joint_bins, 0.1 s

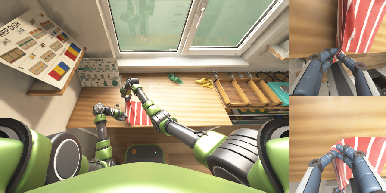R joints -33 32 65 -145 75 -60, 562 161 867, -1 0 -100, 0 -100 0, 0, tips 0 -5 146, 12 4 147, -12 2 147. L joints 17 -13 115 -119 108 -87, 370 166 862, 2 -33 -94, 4 -94 33, 0, tips 0 5 146, 12 -7 147, -12 -4 147. Torso joints 648. Base. Head 0 58. Camera 102 2 1640, 53 0 -85, 0 -100 0

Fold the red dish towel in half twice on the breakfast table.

133 122 136 137 129 123 0 128 128 128 128 128 128 128 128 128 115 128 132 116 123 135 0 128 128 128 128 128 128 128 128 128 128 128 128 128 128 128
